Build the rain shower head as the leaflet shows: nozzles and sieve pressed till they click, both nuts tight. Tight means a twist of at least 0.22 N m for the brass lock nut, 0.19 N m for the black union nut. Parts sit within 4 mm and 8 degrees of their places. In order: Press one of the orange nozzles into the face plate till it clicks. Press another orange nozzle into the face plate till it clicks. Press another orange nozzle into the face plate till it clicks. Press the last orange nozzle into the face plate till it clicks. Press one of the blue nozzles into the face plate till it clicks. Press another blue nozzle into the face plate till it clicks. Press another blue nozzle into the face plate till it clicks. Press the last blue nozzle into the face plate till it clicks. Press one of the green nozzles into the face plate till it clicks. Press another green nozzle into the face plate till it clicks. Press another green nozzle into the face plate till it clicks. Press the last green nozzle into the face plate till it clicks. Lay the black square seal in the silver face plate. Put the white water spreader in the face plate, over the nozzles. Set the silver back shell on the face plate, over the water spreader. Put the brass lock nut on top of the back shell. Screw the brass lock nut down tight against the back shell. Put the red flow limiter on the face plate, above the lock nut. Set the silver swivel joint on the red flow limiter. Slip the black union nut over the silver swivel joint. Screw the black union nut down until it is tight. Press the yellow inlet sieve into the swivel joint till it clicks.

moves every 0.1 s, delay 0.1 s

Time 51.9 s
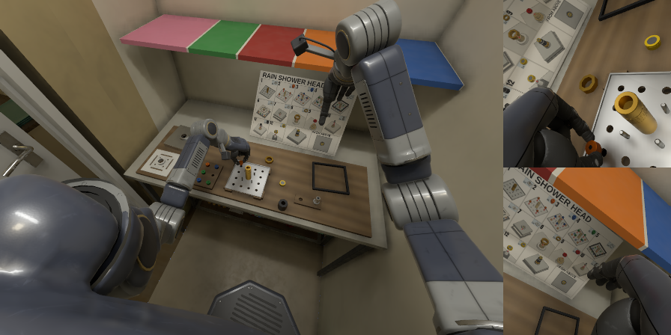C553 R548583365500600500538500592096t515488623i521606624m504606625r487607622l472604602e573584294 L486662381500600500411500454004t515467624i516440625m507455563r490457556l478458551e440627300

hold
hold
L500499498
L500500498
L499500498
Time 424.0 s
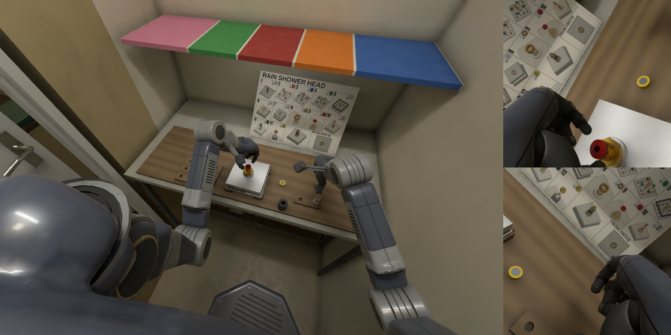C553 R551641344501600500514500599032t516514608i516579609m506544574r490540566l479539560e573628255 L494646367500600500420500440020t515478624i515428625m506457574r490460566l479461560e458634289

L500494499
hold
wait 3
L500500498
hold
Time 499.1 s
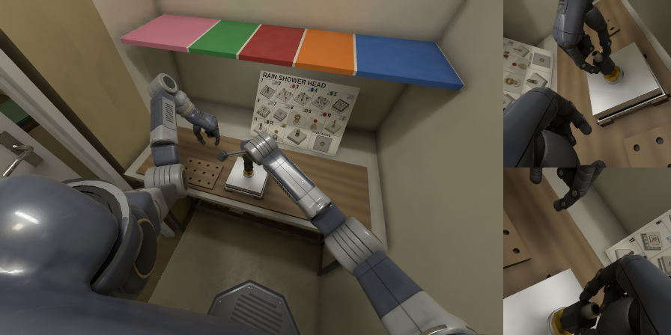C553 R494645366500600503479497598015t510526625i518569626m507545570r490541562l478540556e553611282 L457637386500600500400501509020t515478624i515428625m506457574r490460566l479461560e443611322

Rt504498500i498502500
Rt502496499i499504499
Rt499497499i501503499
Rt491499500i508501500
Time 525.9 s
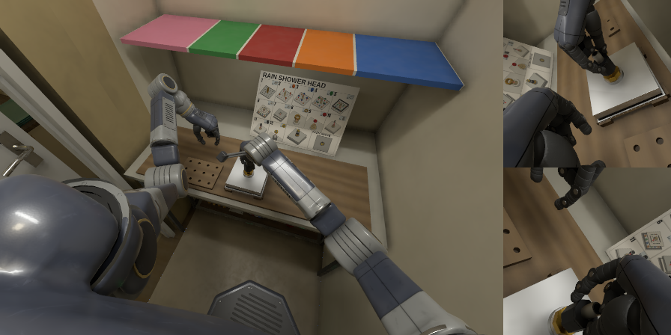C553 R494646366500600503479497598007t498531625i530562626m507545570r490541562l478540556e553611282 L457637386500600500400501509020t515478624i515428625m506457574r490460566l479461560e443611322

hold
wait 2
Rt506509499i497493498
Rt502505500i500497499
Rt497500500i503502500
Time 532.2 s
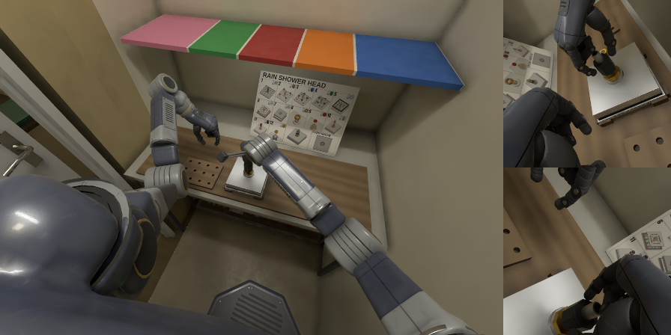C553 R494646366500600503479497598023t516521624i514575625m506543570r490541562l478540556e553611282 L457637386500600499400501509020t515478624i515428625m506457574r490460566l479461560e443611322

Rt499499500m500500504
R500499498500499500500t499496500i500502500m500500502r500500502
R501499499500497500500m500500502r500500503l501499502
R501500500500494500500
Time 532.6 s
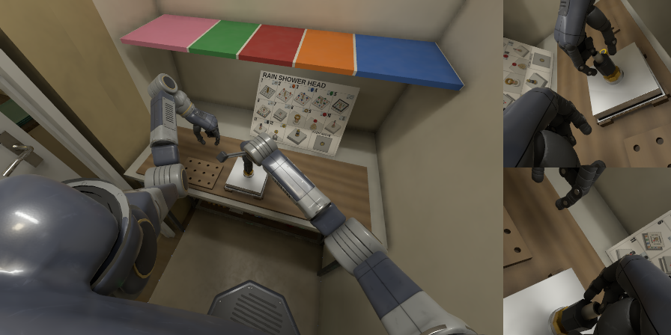C553 R494646366500600503477497597025t515519624i515575625m507543573r490541564l478540558e553611282 L457637386500600500400501509020t515478624i515428625m506457574r490460566l479461560e443611322

R501500500499491500500t500499500
R502500499499488500500
R502499500499486500500m499501502
R502499500499487500500
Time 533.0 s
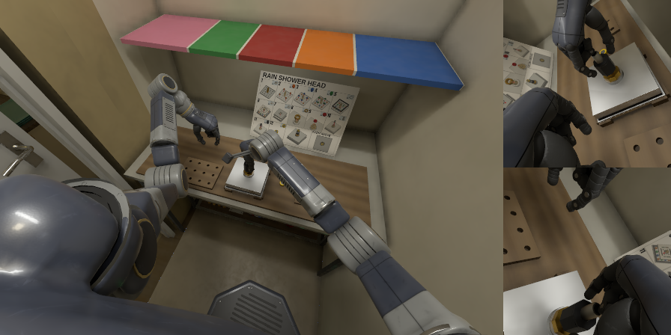C553 R494646367500600502463498593027t515517624i514576625m507543574r490541566l479539559e554611282 L457637386500600500400501509020t515478624i515428625m506457574r490460566l479461560e443611322

R501500499499490500500
R501499499499493500500
hold
Rm501500500
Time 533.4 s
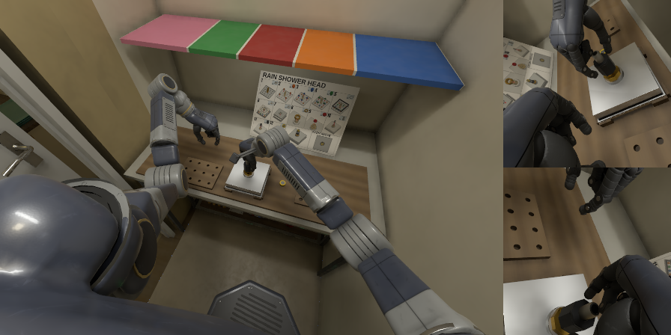C553 R494646367501600500450500587028t515517624i515577625m506544575r490541566l479539559e555609283 L457637386500600500400501509020t515478624i515428625m506457574r490460566l479461560e443611322

Rm500500499
Rm500500499
Rt500505500i500495500
hold
Rt500505500i500495500
Rt500504500i500495500
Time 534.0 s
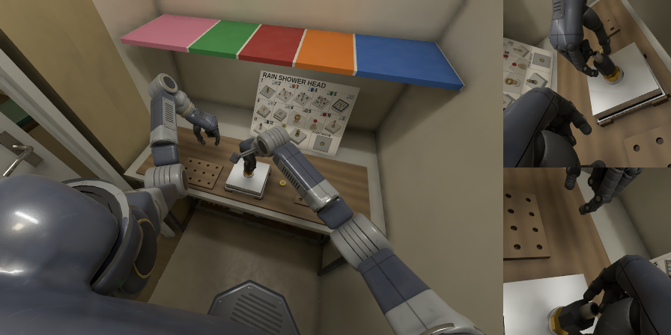C553 R494646367501600500450500587022t515521624i515573625m506544574r490541566l479539559e555609283 L457637386500600500400501509020t515478624i515428625m506457574r490460566l479461560e443611322

Rt500504500i500495500
Rt500504500i500495500
Rt500499500i500495500
Rt500504499
Rt501513497i502488497m500500498r500500497l500500498
Rt502521494i503481494m500500497
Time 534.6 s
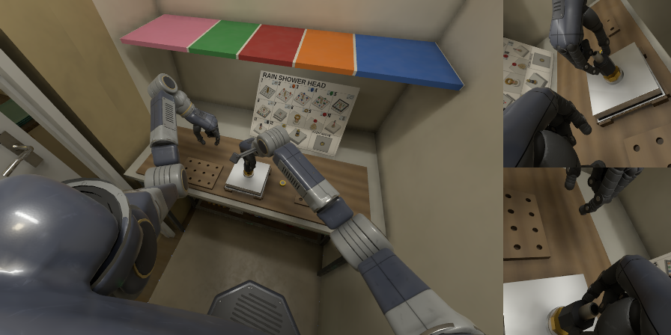C553 R494646367500600500450500587017t515524624i515568626m506544574r490541566l479539559e555609283 L457637386500600499400501509020t515478624i515428625m506457574r490460566l479461560e443611322

Rt502522494i503480493m500500497r500500497l501500497
Rt502523494i503479493m500500497r500500497
Rm500500497l501500498
Rm500500497r500500497l500500498
Rm500500497r500500497l500500498
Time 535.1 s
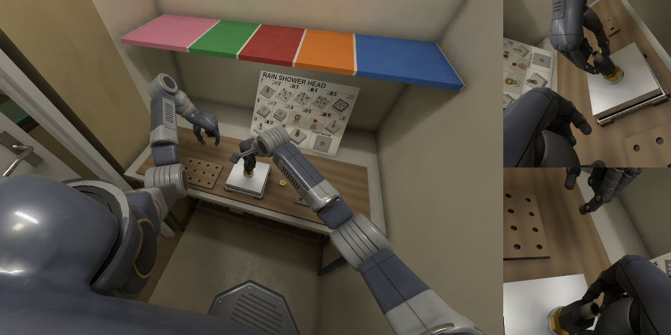C553 R494646367501600500450500587015t515525624i515567625m506544570r490541562l480539556e555609283 L457637386500600500400501509020t515478624i515428625m506457574r490460566l479461560e443611322

hold
Rm500500497r500501497l500501498
hold
Rm500500497l500501498
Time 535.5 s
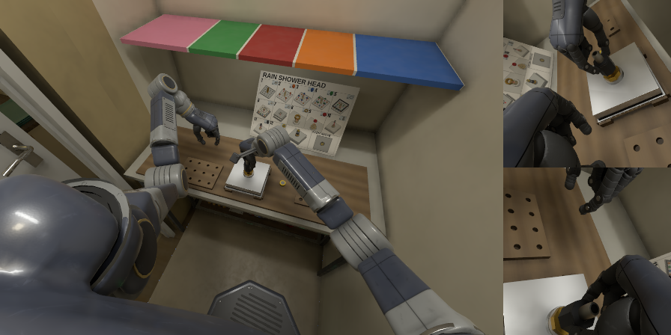C553 R494646367501600500450500587015t515525624i515567625m506544566r491541558l479540553e555609283 L457637386500600500400501509020t515478624i515428625m506457574r490460566l479461560e443611322

Rm500501498r499501498
hold
hold
R500499498500502501500r500501499l500501499
R501499498500504501500
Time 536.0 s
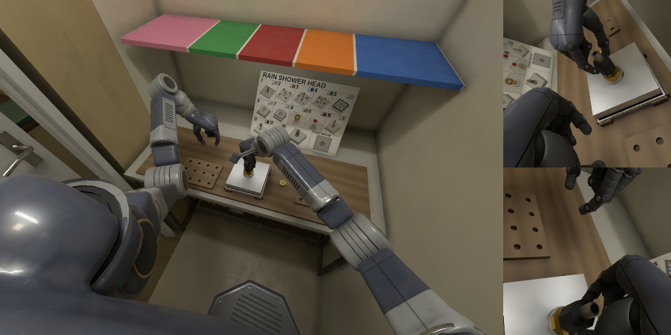C553 R494646367500600500451500587015t515525624i515567625m506545563r490542556l479541551e555609283 L457637386500600500400501509020t515478624i515428625m506457574r490460566l479461560e443611322

R501499498501505500500
R501499498501505499500
R501499498500505500500
R501499498500505500500
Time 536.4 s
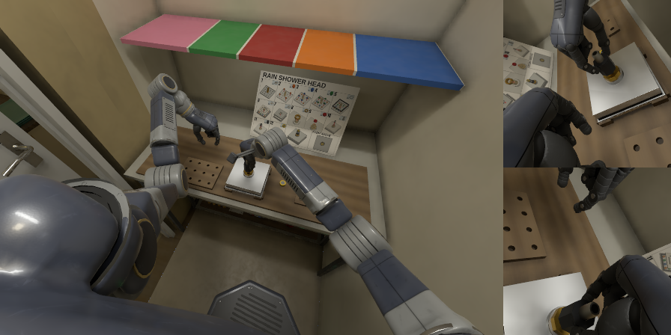C553 R494646367500600501457499590015t514526624i516567625m506545563r490543556l478542551e555610283 L457637386501600500400501509020t515478624i515428625m506457574r490460566l479461560e443611322

R501499498500505500500
R501499497500505500500t506522494
R501499498500505500500
R501499498500506500500
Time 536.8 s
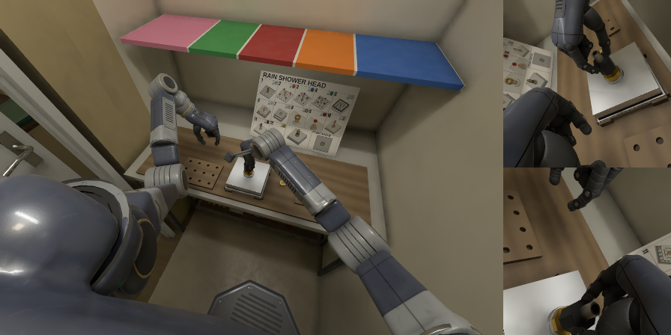C553 R495646366500600500464500593015t512526624i516567626m506545563r490543556l478542551e554611282 L457637386501600499400501509020t515478624i515428625m506457574r490460566l479461560e443611322

R501499498500506500500
R501499498500505500500
R501498498500504500500t509522494
hold
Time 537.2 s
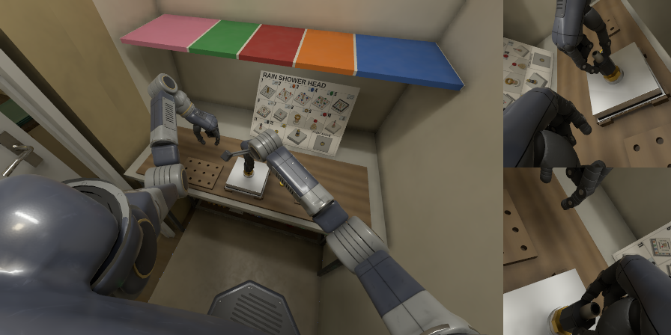C553 R494646366500600500471500596015t511526624i516567626m506545563r490543556l478542551e553611282 L457637386501600499400501509020t515478624i515428625m506457574r490460566l479461560e443611322

R501498498500502500500
R501498498500503500500
Rt511522494
R501498498501502500500
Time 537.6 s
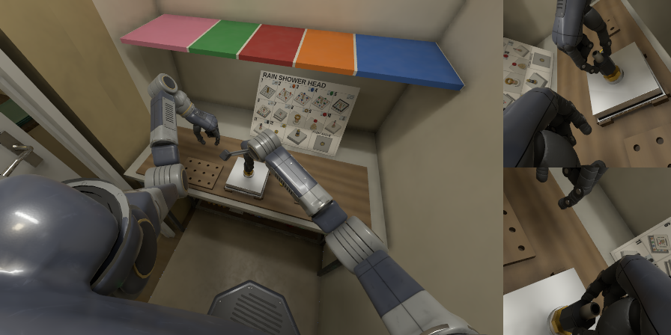C553 R494646366500600500474500596015t511526624i516567626m506545563r490543556l478542551e553611282 L457637386500600499400501509020t515478624i515428625m506457574r490460566l479461560e443611321

R501498498501502500500
R501498498500502500500
R501498498500503500500
hold
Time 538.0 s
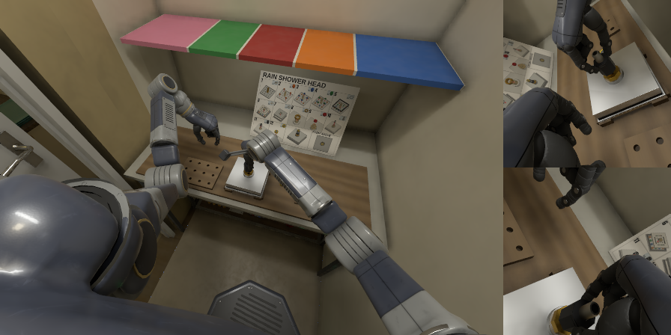C553 R495646366500600500476500597015t513526624i516567626m506545563r490543556l478542551e553611282 L457637386500600499400501509020t515478624i515428625m506457574r490460566l479461560e443611321

R501498498500502500500t511522493
R501498498500502500500
R501499498500500500500
hold
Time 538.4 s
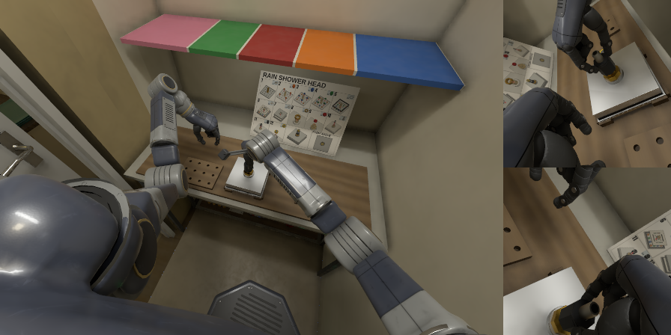C553 R495646366500600500478500597015t513526624i516567626m506545563r490543556l478542551e553611282 L457637386500600499400501509020t515478624i515428625m506457574r490460566l479461560e443611321

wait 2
Rt511522493
hold
R500499498500502500500
R500498499500503500500
R500498499500503500500t512522493i501479493
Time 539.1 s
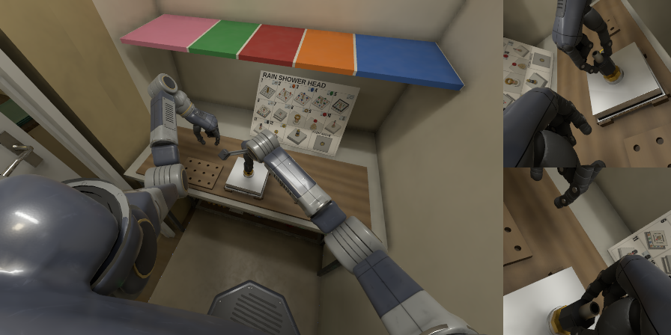C553 R495646366500600500478500597015t513526624i516567626m506545563r490543556l478542551e552611282 L457637386500600499400501509020t515478624i515428625m506457574r490460566l479461560e443611322

R500499498501503500500
R501499498501504500500
R501498499500504500500
hold
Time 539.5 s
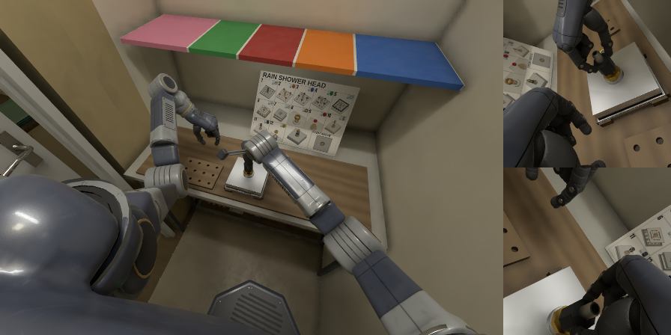C553 R494646366500600501481499598015t514526624i515567625m506545563r490543556l478542551e552611282 L457637386501600499400501509020t515478624i515428625m506457574r490460566l479461560e443611322

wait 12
Rt508514497i502488497
Rt501502500i500498500
Rt500499500i500501500
Rt500498500i499502500
Rt501497500i500503500
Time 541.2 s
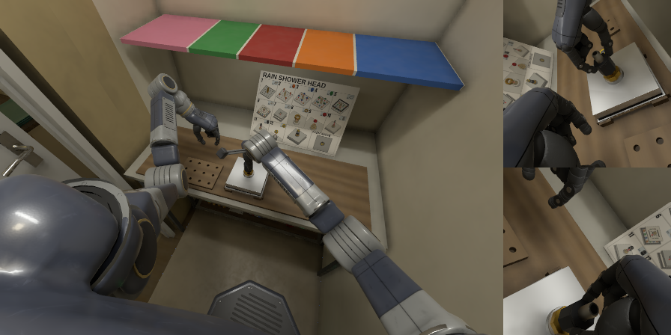C553 R495646367500600500482500598018t514524625i515569626m506545563r490543556l478542551e551610283 L457637386500600500400501509020t515478624i515428625m506457574r490460566l479461560e443611322

Rt501494500i500506500m500500502r500499502l500499501
Rt501493500i501507500m500499505r500497503
Rt500496500i500505500m500500506r500498506l500499504
Rm500500506r500499504l500499504
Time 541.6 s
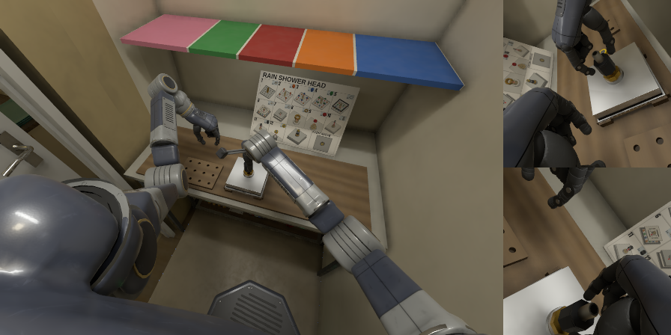C553 R495646367500600501483500599026t515518625i515574626m506544565r490541557l478541551e551610283 L457637386500600500400501509020t515478624i515428625m506457574r490460566l479461560e443611322

Rm500500506r500500503l501499506
Rr500500502
Rr500500502l501499504
Rm500500501r500500502l500500502
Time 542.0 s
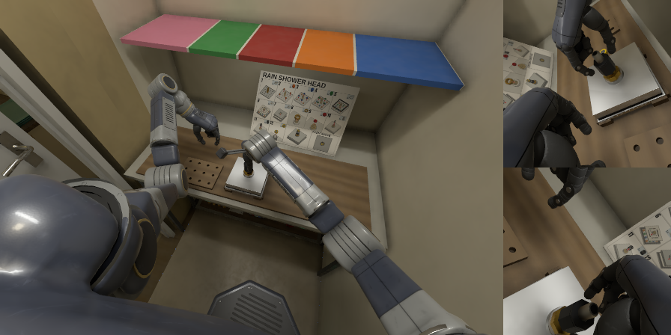C553 R495646367500600500483500599028t515517625i515577626m506544573r490540563l479539558e551610283 L457637386500600500400501509020t515478624i515428625m506457574r490460566l479461560e443611322

Rr500500502
Rr500500502
Rr500500502
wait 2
R501495498
R501490498
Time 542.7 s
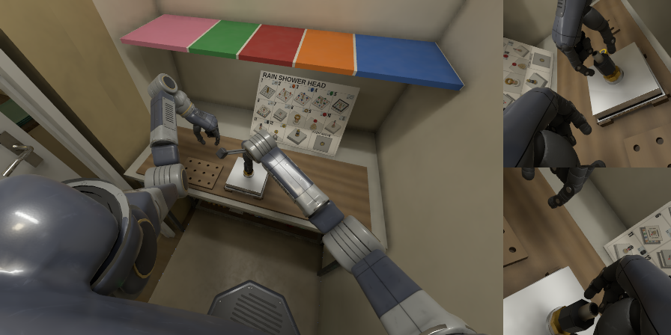C553 R495646367500600500483500599028t515517625i515577626m506544574r490540566l479539559e551610283 L457637386500600500400501509020t515478624i515428625m506457574r490460566l479461560e443611322

R500482499
R501476499
R503475499
R507478499
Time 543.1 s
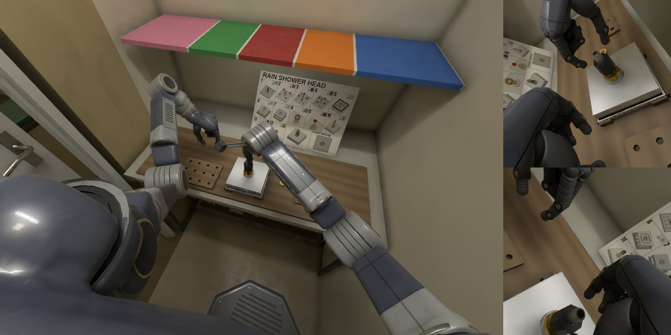C553 R495638367500600501483499599028t515517625i515577626m506544574r490540566l479539559e551609284 L457637386500600500400501509020t515478624i515428625m506457574r490460566l479461560e443611322

R513486497500502501500
R520495495500504501500
R525500494500505500500
R526501494500505500500
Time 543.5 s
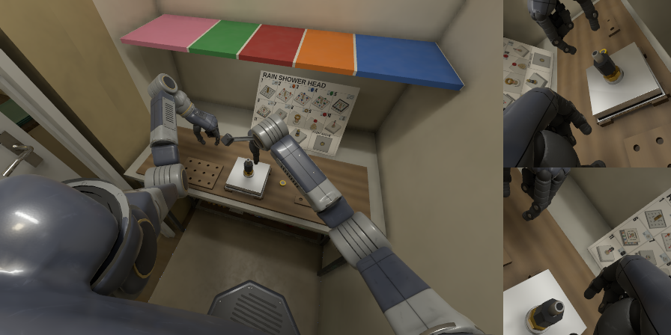C553 R500633366499600501486499599028t515517625i515577626m506544574r490540566l479539559e554609284 L457637386501600499400501509020t515478624i515428625m506457574r490460566l479461560e443611322

R526500495500505500500
R526500495499505500500
R525502495499505500500
R525506495500504500500e513506492
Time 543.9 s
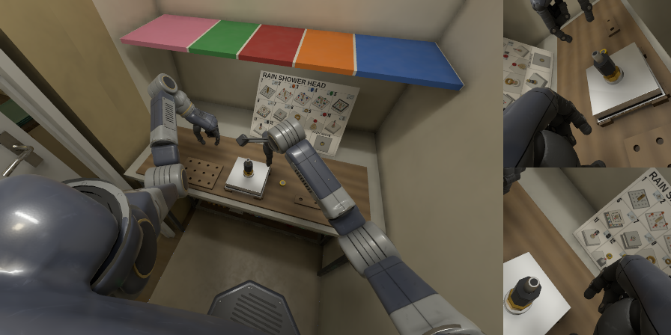C553 R513633364499600500495500600028t515517625i515577626m506544574r490540566l479539559e559612281 L457637386501600499400501509020t515478624i515428625m506457574r490460566l479461560e443611322

R523511494500504499500
R519516494500503499500
R517519495500503500500
R515519495500503500500
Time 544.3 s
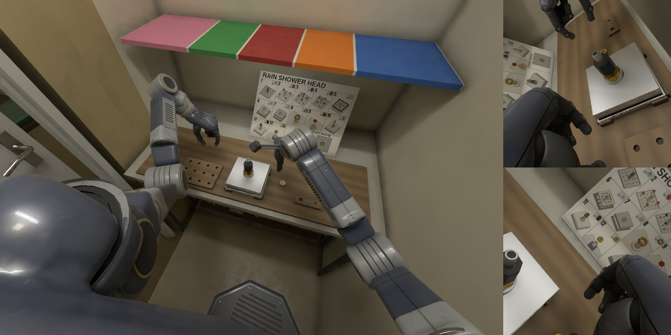C553 R522639362500600500500500600028t515517625i515577626m506544574r490540566l479539559e564616276 L457637386500600500400501509020t515478624i515428625m506457574r490460566l479461560e443611322

R515520496500503500500
R513521497500502500500
R511522498500502500500
R507523498
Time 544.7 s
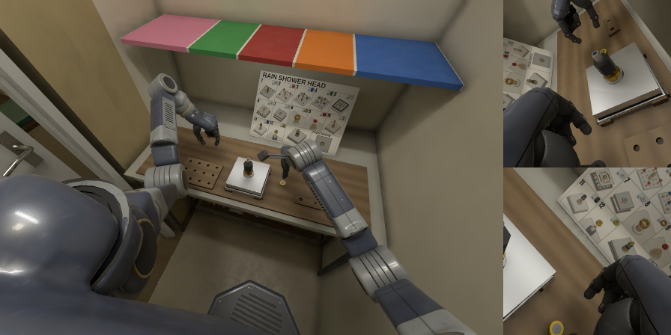C553 R528649361500600500504500600028t515517625i515577626m506544574r490540566l479539559e566620270 L457637386500600500400501509020t515478624i515428625m506457574r490460566l479461560e443611322

R503525498
R501524499
R500519498
R500511498
